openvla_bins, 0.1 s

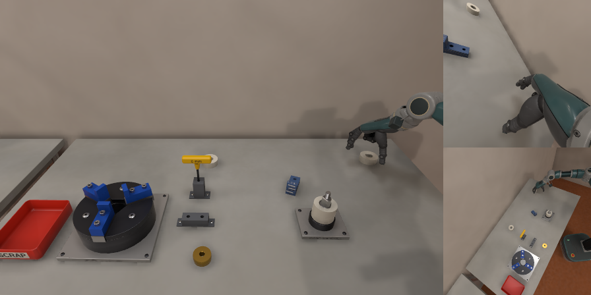R 456 16 867, 2 84 54, -56 -44 70, 93, tips 15 -7 124, 24 101 126, 6 101 126, -10 41 66, -21 39 59. Base. Camera 590, -2 -84 -55

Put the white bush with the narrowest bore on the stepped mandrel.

142 123 141 129 145 140 247 128 128 128 128 128 128 128 128 128 128 128 128 128 128 128 128 128 128
